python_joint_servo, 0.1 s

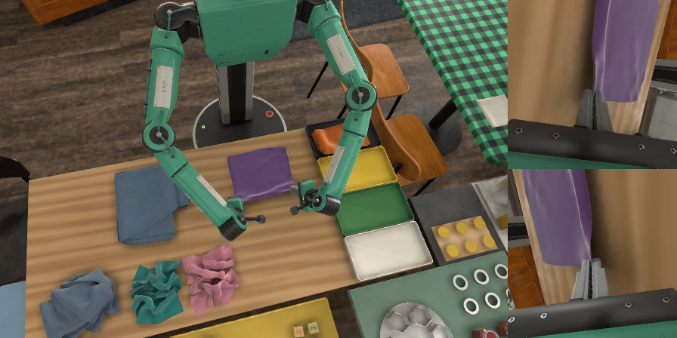R joints 76 20 -100 51 -58 96 -56, 618 -145 31, -62 26 -74, 77 0 -64, 3. L joints 81 11 -115 48 -43 89 -57, 616 71 34, -62 -26 -74, -77 1 64, 3. Torso joints 657. Base. Camera 1034 -239 1293, -39 13 -91, 25 97 3
right.servo_j([1.318, 0.351, -1.750, 0.896, -1.008, 1.667, -0.986])
right.gripper.move(0.003)
left.servo_j([1.416, 0.194, -2.006, 0.845, -0.751, 1.559, -0.993])
left.gripper.move(0.003)
torso.move(0.657)
base.move(0.000, 0.000, 0.000)

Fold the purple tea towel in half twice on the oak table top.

right.servo_j([1.309, 0.313, -1.750, 0.812, -1.014, 1.687, -1.026])
left.servo_j([1.393, 0.156, -2.003, 0.750, -0.755, 1.591, -1.029])
